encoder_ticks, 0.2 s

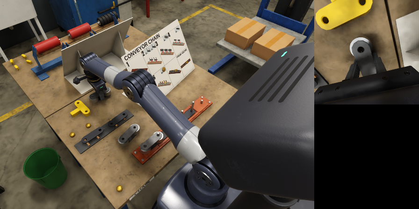R joints -1 75 23 0 82 -83, 734 17 20, 0 0 -100, 100 -9 0, 35. Torso joints 505. Base. Camera -18 335 858, 46 -45 -77, -70 -71 0
2031,2902,2311,2047,2978,1100,35,505,0,0,2048

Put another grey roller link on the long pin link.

2023,2819,2426,2046,2944,1108,0,505,0,0,2048
